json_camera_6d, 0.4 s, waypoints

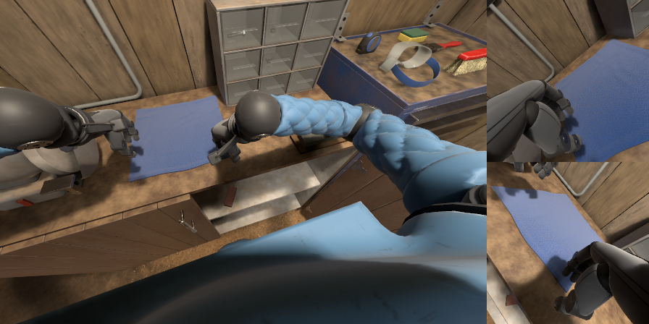R -40 -25 460, 7 55 83, -60 -65 48, 35, tips 17 21 124, 26 73 125, 6 73 125, -15 73 121. L -291 -45 419, -1 50 86, 30 83 -48, 36, tips 17 -20 124, 26 -73 125, 6 -72 125, -15 -73 121. Camera 1285, 0 -53 -85
{"right": {"position": [-0.040, -0.025, 0.460], "rotation": [-0.800, 0.530, -0.281, -0.596, -0.646, 0.478], "gripper": 0.035, "thumb": [0.017, 0.021, 0.124], "index": [0.026, 0.073, 0.125], "middle": [0.006, 0.073, 0.125], "ring": [-0.015, 0.073, 0.121]}, "left": {"position": [-0.291, -0.045, 0.419], "rotation": [0.955, -0.250, 0.158, 0.296, 0.827, -0.479], "gripper": 0.036, "thumb": [0.017, -0.020, 0.124], "index": [0.026, -0.073, 0.125], "middle": [0.006, -0.072, 0.125], "ring": [-0.015, -0.073, 0.121]}}

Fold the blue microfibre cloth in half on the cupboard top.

{"right": {"position": [-0.059, -0.040, 0.486], "rotation": [-0.934, 0.308, -0.182, -0.358, -0.796, 0.489], "gripper": 0.035, "thumb": [0.017, 0.021, 0.124], "index": [0.026, 0.073, 0.125], "middle": [0.006, 0.073, 0.125], "ring": [-0.015, 0.073, 0.121]}, "left": {"position": [-0.304, 0.007, 0.453], "rotation": [0.956, -0.248, 0.157, 0.293, 0.826, -0.481], "gripper": 0.036, "thumb": [0.017, -0.021, 0.124], "index": [0.026, -0.073, 0.125], "middle": [0.006, -0.073, 0.125], "ring": [-0.015, -0.073, 0.121]}}
